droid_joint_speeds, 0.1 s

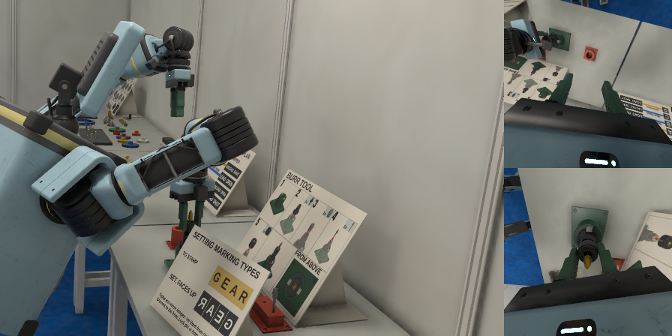R joints -22 148 61 118 116 -71 162, 419 -134 131, 0 -1 -100, 100 2 0, 36. L joints 151 17 -79 65 -60 114 -138, 499 88 391, -5 -16 -99, 31 94 -16, 55. Torso joints 375. Camera -438 -1363 634, 63 74 -22, 77 -63 9

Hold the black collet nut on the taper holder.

[-0.01, 0.00, 0.01, 0.00, 0.00, -0.01, 0.03, 0.73, 0.00, 0.00, 0.00, 0.00, 0.00, 0.00, 0.00, 0.50, 0.000]
